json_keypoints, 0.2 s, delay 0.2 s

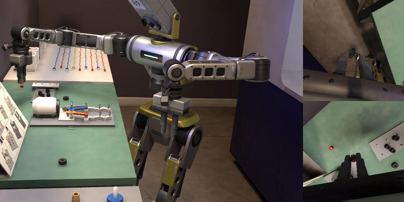R 431 -461 1026, 1 -1 -100, -89 -47 0, 14. L 400 320 1032, 0 0 -100, 14 -99 0, 26. Base. Camera 1380 992 1547, -75 -57 -33, -63 78 7
{"right": {"points": [429.7, -459.6, 1146.5, 445.8, -452.9, 1026.5, 415.9, -468.6, 1026.4]}, "left": {"points": [400.3, 320.0, 1151.9, 403.0, 297.0, 1031.9, 396.7, 342.6, 1031.8]}, "base": [0.0, 0.0, 0.000]}

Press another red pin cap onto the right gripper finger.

{"right": {"points": [390.6, -354.3, 1145.1, 402.3, -347.2, 1025.1, 379.2, -360.6, 1025.0]}, "left": {"points": [400.2, 320.0, 1152.0, 403.1, 297.0, 1032.0, 396.7, 342.6, 1032.0]}, "base": [-0.1, 0.0, 0.000]}
